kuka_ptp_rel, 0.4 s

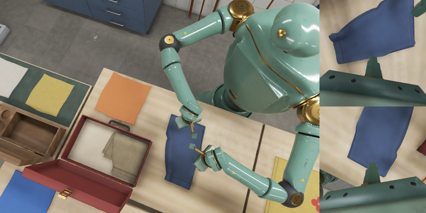R joints 93 12 -93 94 113 -96 28, 457 27 99, 1 11 -99, 99 -11 0, 0. L joints 73 45 -67 110 108 -109 21, 486 181 98, 9 -14 -99, -96 -28 -5, 0. Torso joints 284. Base. Camera 668 132 1060, -14 -25 -96, -87 49 0

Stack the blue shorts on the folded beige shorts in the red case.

R: PTP_REL {A1 -0.69, A2 -2.68, A3 0.71, A4 -1.44, A5 -0.25, A6 -0.15, A7 -3.88}
R: GRIP(3.3)
L: PTP_REL {A1 0.33, A2 1.55, A3 -1.04, A4 3.92, A5 5.57, A6 -3.52, A7 -8.08}
L: GRIP(3.3)
